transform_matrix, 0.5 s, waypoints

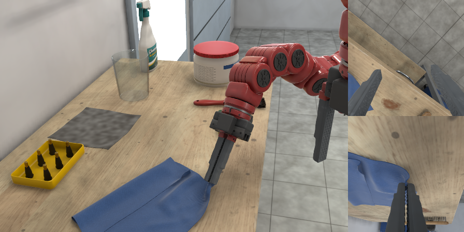R 735 -181 37, 60 25 -76, -38 92 0, 2. L 706 97 221, 0 0 -100, 0 100 0, 80. Camera 1096 342 529, -41 -78 -47, -87 49 -4
right matrix: -0.703 -0.383 0.599 0.735 -0.293 0.924 0.247 -0.181 -0.648 -0.001 -0.762 0.037; gripper: 0.002
left matrix: -1.000 0.001 -0.003 0.706 0.001 1.000 0.000 0.097 0.003 0.000 -1.000 0.221; gripper: 0.080

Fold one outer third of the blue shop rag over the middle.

right matrix: -0.704 -0.383 0.598 0.799 -0.293 0.924 0.247 -0.230 -0.647 -0.001 -0.763 0.068; gripper: 0.006
left matrix: -1.000 0.001 -0.002 0.706 0.001 1.000 0.000 0.097 0.002 0.000 -1.000 0.221
